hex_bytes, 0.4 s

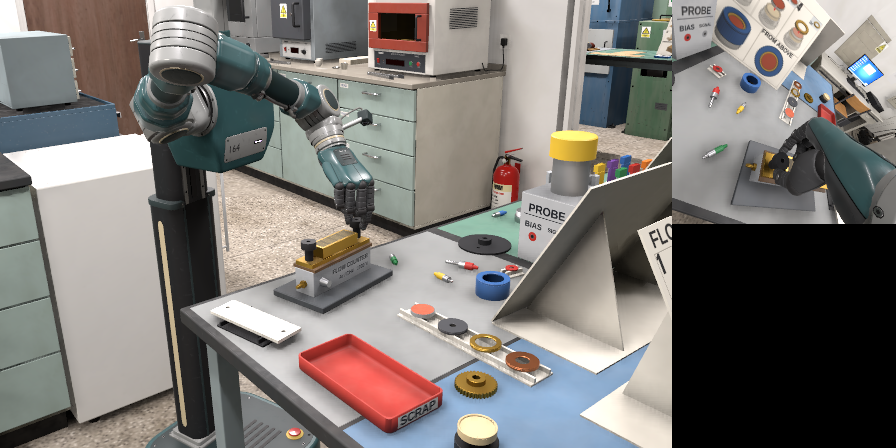R 28 412 1154, 0 100 0, 56 0 -83, 10, tips 12 30 124, 17 66 126, 7 43 72, -9 40 65, -21 39 58. Base. Camera 524, -1 34 94, 100 2 0

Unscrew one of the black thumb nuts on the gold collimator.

800800800800800800D948157188337EA8E7835800800800800800800800800800800800800
